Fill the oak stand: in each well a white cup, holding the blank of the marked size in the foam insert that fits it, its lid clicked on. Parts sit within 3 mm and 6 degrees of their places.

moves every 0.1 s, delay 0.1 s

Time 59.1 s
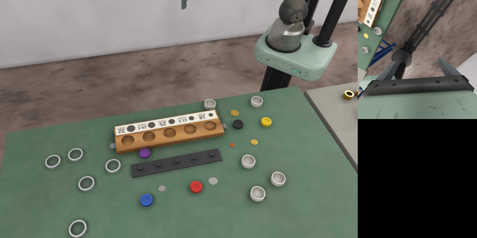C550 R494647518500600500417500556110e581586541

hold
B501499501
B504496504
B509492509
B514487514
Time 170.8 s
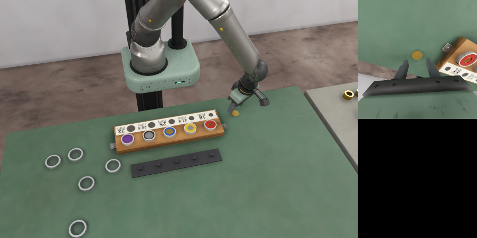C550 R557721451485598516426500433048e506597460

hold
R499509500
R498516500500500500497
R499514500
R500508501
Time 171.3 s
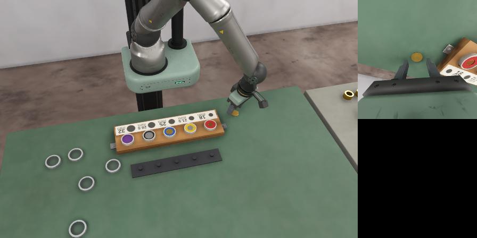C550 R557725451485598516426500433048e508599459

R500504500
R500502500
R500501500
R500500500500500500497
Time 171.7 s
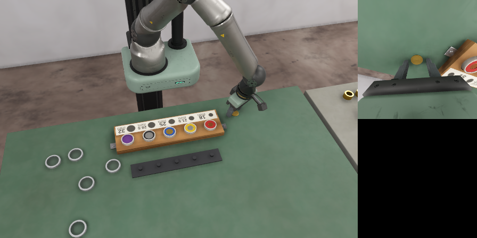C550 R556727451486598516426500433045e509600458

hold
R500500500500500500497
hold
R500500500500500500497
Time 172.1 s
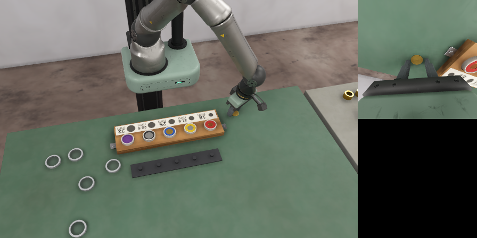C550 R556727452486598516426500433039e509600458

hold
R500500500500500500497
hold
R500500500500500500497
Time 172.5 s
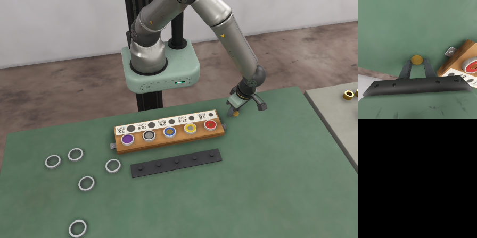C550 R556727452486598516426500433033e509600458

hold
R500500500500500500497
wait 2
R500490500500500500490
R499479499500500500490e487490505
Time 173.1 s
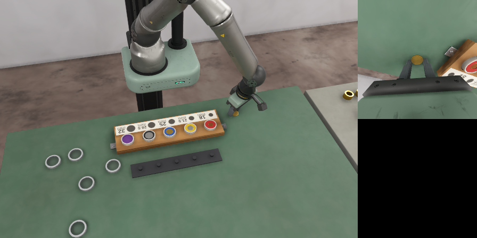C550 R556727452486598516426500433031e509600458

R493470496499503499490
R484467492499506499500
R470472487498508500500
R459482482497509500500
